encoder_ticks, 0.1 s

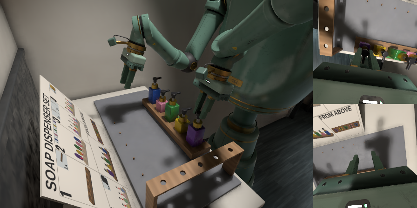R joints 24 0 -5 109 57 -143 61, 486 -219 191, 34 0 -94, 0 -100 0, 38. L joints 104 9 -127 122 -136 72 -80, 333 42 173, 26 0 -97, -3 -100 -1, 20. Torso joints 471. Base. Camera 687 368 493, -42 -73 -54, -88 48 4
2321,2052,1997,3283,2691,425,2739,38,3227,2145,601,3441,503,2867,1143,20,471,0,0,2048

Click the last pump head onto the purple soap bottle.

2322,2052,1997,3282,2691,425,2739,38,3221,2146,596,3437,498,2864,1144,0,471,0,0,2048
